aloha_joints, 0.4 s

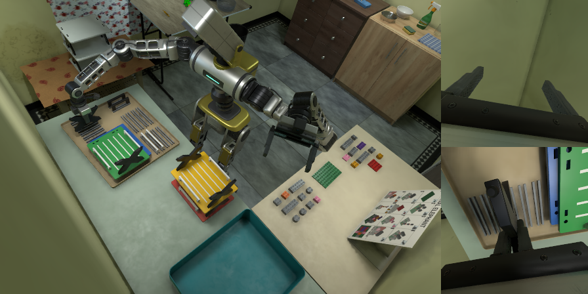R joints 79 53 -102 52 98 -69 4, 513 -475 99, 0 0 -100, 9 100 0, 12. L joints 145 92 -87 116 -117 80 -146, 393 490 652, 93 34 -17, -34 94 0, 110. Torso joints 476. Base. Camera 876 558 1268, -51 -30 -81, -64 76 12
[2.532, 1.599, -1.523, 2.023, -2.044, 1.392, -2.542, 1.00, 1.373, 0.917, -1.778, 0.900, 1.703, -1.207, 0.061, 0.11, 0.476, 0.000, 0.000, 0.000]

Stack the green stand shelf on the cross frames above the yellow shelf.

[2.530, 1.600, -1.524, 2.025, -2.045, 1.390, -2.541, 1.00, 1.494, 0.987, -1.782, 1.205, 1.629, -1.299, 0.304, 0.00, 0.477, 0.000, 0.000, 0.000]
